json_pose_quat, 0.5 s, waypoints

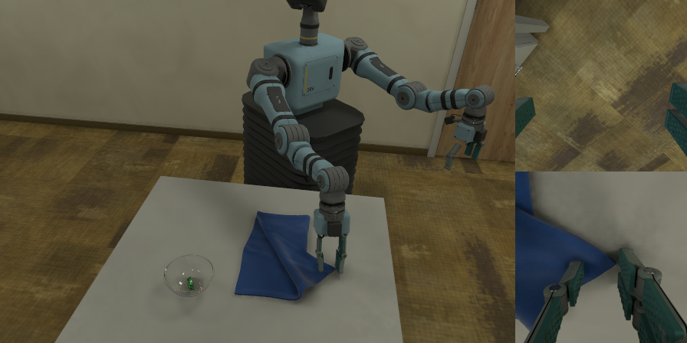R 592 -393 23, 24 -14 -96, 55 83 2, 35. L 553 213 92, 0 0 -100, 0 100 0, 120. Camera 1121 -1005 834, -68 49 -55, 58 81 0
{"right": {"position": [0.592, -0.393, 0.023], "rotation": [0.135, 0.286, 0.948, -0.033], "gripper": 0.035}, "left": {"position": [0.553, 0.213, 0.092], "rotation": [0.000, 0.000, -1.000, 0.000], "gripper": 0.120}}

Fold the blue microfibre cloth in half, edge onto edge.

{"right": {"position": [0.588, -0.402, 0.020], "gripper": 0.010}, "left": {"position": [0.553, 0.212, 0.092], "rotation": [0.001, 0.000, -1.000, 0.000]}}
